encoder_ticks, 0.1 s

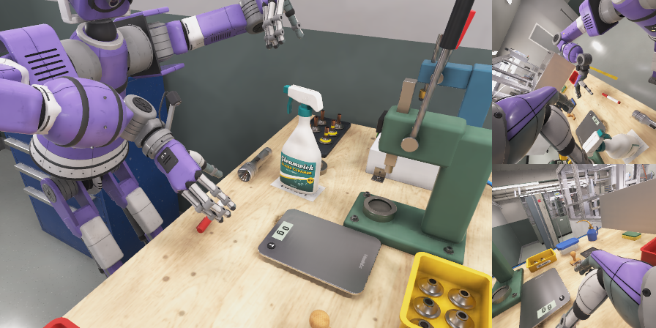R joints -41 132 52 140 -154 76 -9, 496 -119 145, 53 51 -68, 70 -72 0, 96, tips 15 -13 123, 21 104 125, 4 106 125, -12 107 122. L joints 128 52 -61 91 119 -91 -53, 478 175 376, 35 -5 -94, 13 99 0, 96, tips 15 12 123, 21 -106 124, 4 -106 126, -13 -106 121. Torso joints 447. Camera 830 -588 555, -44 73 -52, 86 51 0
1578,3550,2639,3640,298,2916,1948,96,15,-13,123,21,104,125,4,106,125,-12,107,122,3507,2635,1354,3078,3406,1010,1449,96,15,12,123,21,-106,124,4,-106,126,-13,-106,121,447

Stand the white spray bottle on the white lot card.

done
